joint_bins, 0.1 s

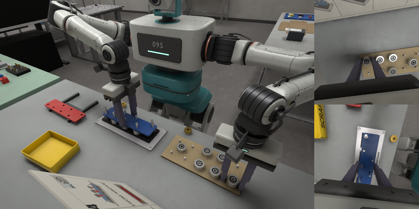R joints 117 12 -106 103 -66 76 -5, 375 2 46, 0 0 -100, -100 2 0, 56. L joints 107 75 -103 106 96 -93 -150, 411 397 23, -1 0 -100, -2 -100 0, 36. Torso joints 266. Base. Camera 741 391 492, -66 -46 -60, -54 84 -5

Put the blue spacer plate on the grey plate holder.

130 129 131 127 131 131 127 91 131 127 131 128 131 123 129 72 128 128 128 128
